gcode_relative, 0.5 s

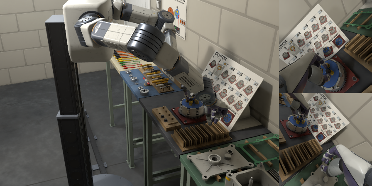R 567 -297 1022, 0 0 -100, 71 70 0, 10, tips 15 34 124, 23 59 125, 6 59 126, -10 40 66, -21 39 59. L 519 -6 981, 0 2 -100, -98 -20 0, 11, tips 15 -29 124, 15 -66 125, 7 -43 71, -10 -40 62, -22 -39 56. Base. Camera 291 -1412 1746, -2 89 -46, 100 1 -2

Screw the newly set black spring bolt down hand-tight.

T2 G91 G1 X0.1 Y0.4 Z0.2 A-1.1 B-0.8 C59.4 S4.7
T2 M100 (thumb) -0.1 -4.2 0.0
T2 M100 (index) 0.6 5.4 0.8
T2 M100 (middle) 0.1 -0.4 2.8
T2 M100 (ring) 0.0 0.6 1.2
T2 M100 (little) 0.2 0.2 3.0
